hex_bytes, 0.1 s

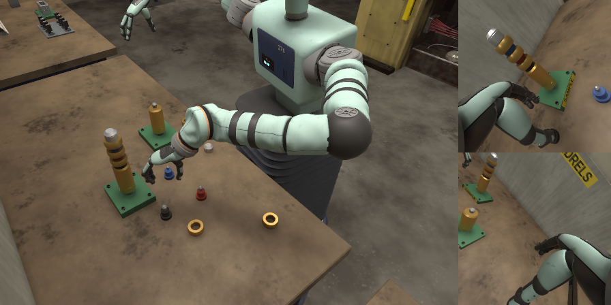R -291 437 1046, 0 100 0, -75 0 -66, 81, tips 13 -10 103, 18 89 104, 3 89 105. L -158 598 551, -4 100 0, 99 4 14, 51, tips 13 -8 104, 20 -71 105, 5 -71 105. Base. Camera 705, 0 68 73, 100 0 0

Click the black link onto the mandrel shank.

8008008008008008000008008008008008008008008008007787E288A7FA8067EC5E4800800800800800800800800800800800800
